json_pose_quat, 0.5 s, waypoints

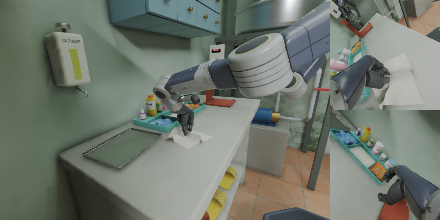R 558 -223 151, 13 4 -99, 95 27 13, 42, tips 15 18 124, 24 75 125, 6 75 125, -10 40 66, -22 39 60. L 556 182 22, 0 0 -100, 3 100 0, 0, tips 15 -38 124, 23 -51 125, 2 -47 125, -10 -41 57, -22 -41 51. Base. Camera 250 731 312, 58 -76 -29, -81 -59 -5
{"right": {"position": [0.558, -0.223, 0.151], "rotation": [0.040, 0.604, 0.795, 0.053], "gripper": 0.042, "thumb": [0.015, 0.018, 0.124], "index": [0.024, 0.075, 0.125], "middle": [0.006, 0.075, 0.125], "ring": [-0.010, 0.040, 0.066], "little": [-0.022, 0.039, 0.060]}, "left": {"position": [0.556, 0.182, 0.022], "rotation": [0.001, -0.014, -1.000, 0.000], "gripper": 0.000, "thumb": [0.015, -0.038, 0.124], "index": [0.023, -0.051, 0.125], "middle": [0.002, -0.047, 0.125], "ring": [-0.010, -0.041, 0.057], "little": [-0.022, -0.041, 0.051]}, "base": [0.000, 0.000, 0.000]}

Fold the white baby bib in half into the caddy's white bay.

{"right": {"position": [0.558, -0.223, 0.152], "rotation": [0.041, 0.604, 0.794, 0.054], "little": [-0.022, 0.040, 0.059]}, "left": {"position": [0.556, 0.174, 0.082], "rotation": [0.001, 0.016, -1.000, 0.000], "thumb": [0.017, -0.057, 0.117], "index": [0.021, -0.041, 0.121], "middle": [0.005, -0.038, 0.120], "ring": [-0.011, -0.043, 0.056]}}
